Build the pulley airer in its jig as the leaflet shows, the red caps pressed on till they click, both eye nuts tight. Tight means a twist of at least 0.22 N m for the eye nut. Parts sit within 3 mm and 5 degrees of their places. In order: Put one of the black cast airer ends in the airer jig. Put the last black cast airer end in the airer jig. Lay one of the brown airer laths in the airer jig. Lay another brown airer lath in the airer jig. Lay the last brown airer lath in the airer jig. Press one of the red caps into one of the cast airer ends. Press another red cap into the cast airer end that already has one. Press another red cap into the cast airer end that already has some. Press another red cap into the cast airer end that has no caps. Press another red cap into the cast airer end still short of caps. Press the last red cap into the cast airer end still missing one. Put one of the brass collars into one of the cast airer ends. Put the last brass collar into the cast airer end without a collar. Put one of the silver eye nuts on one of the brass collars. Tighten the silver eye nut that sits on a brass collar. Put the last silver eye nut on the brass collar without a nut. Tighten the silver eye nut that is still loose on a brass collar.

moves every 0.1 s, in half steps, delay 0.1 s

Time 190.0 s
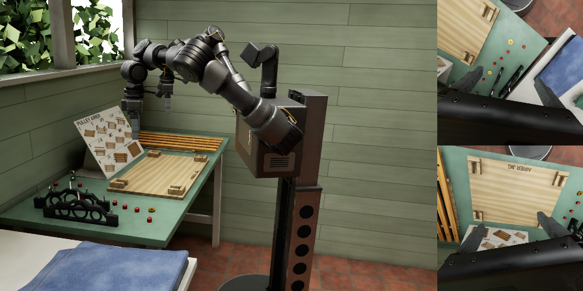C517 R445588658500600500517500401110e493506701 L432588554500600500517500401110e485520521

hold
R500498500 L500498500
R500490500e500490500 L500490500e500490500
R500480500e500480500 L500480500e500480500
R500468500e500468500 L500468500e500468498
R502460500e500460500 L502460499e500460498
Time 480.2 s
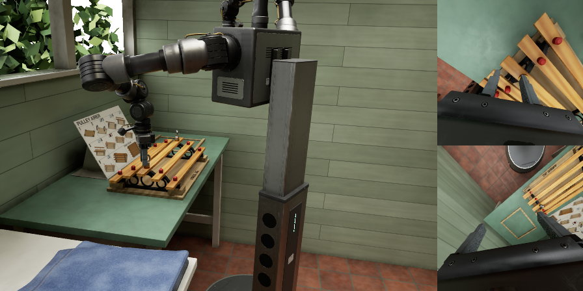C517 R514524724500600500439500421110e578442718 L430629590501600500464500593042e404534541

L501500539500460502500
L518500543500460500500e495502554
L535498543500462500500
L545498537500462500500
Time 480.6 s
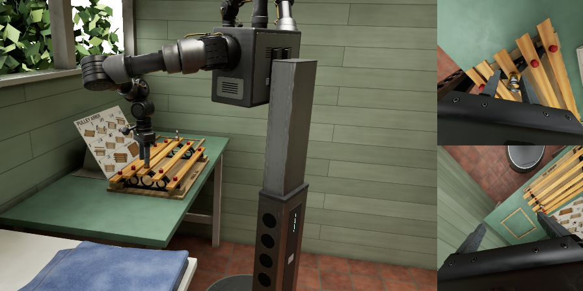C517 R514524724500600500439500421110e578442718 L430629597500600500440500580042e404535547

L551498528502462500500
L525504514500470500500e497494530
L486510505e496484507
L461514499
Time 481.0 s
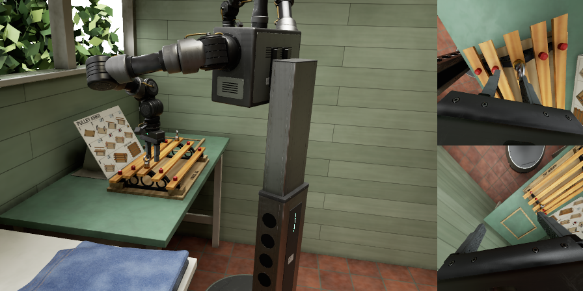C517 R514524725500600500439500421110e578442718 L437629601500600500424500565042e403536557

L465514492
L480508491
hold
L500500498
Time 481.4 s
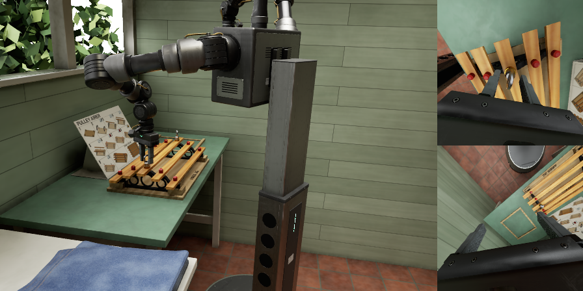C517 R514524724500600500439500421110e578442718 L431631600500600500424500565042e403534554

hold
hold
L500500500500500500460
L498500500500498500460
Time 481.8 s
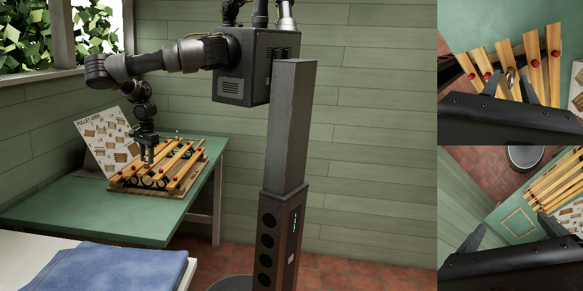C517 R514524724500600500439500421110e578442718 L431631600500600500424500565042e403534554

L500500500500500500462
hold
L500502498500500500500
hold
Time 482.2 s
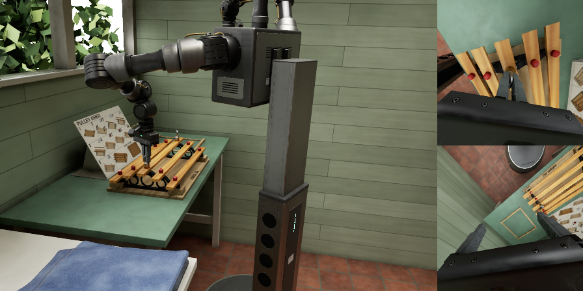C517 R514524724500600500439500421110e578442718 L431631600500600500424500565008e403534554

L500504500500508500500
L500504500500544500500
L500504500500584500500
L500504500500608500500e499494506
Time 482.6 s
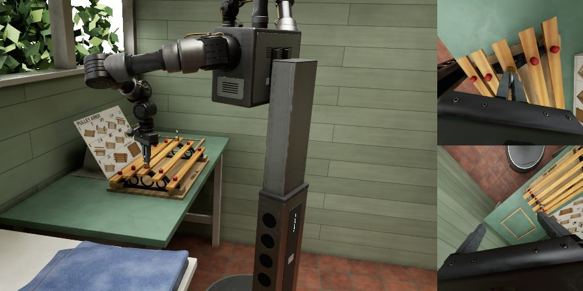C517 R514524724500600500439500421110e578442718 L431631600500600500436500577008e403534554

L500502500500612500500
L500502500500614500500
L500502500500612500500e500492510
L500502500500614500500
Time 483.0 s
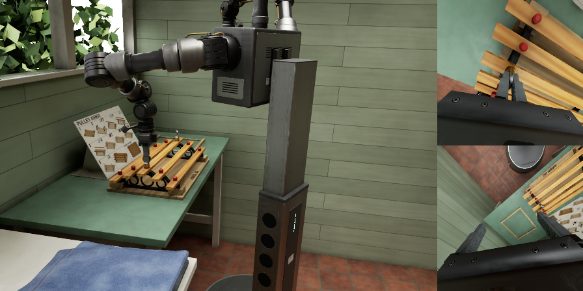C517 R514524724500600500439500421110e578442718 L431631600500600500503500600008e403533554

L498502500500608500500
L500502498500588500500
L499502498500566500500e500492508
L499502498500554500500
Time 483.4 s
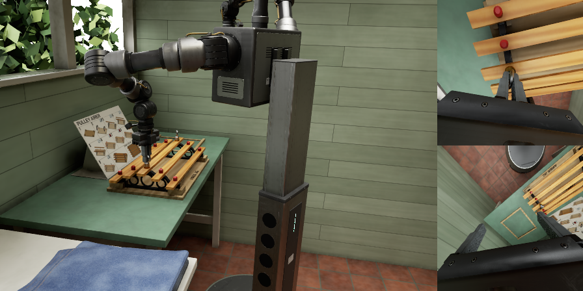C517 R514524724500600500439500421110e578442718 L431631601500600500563500578008e403531556

L499502498500552500500
L499502498500552500500
L499502498500550500500
L499502498500550500500
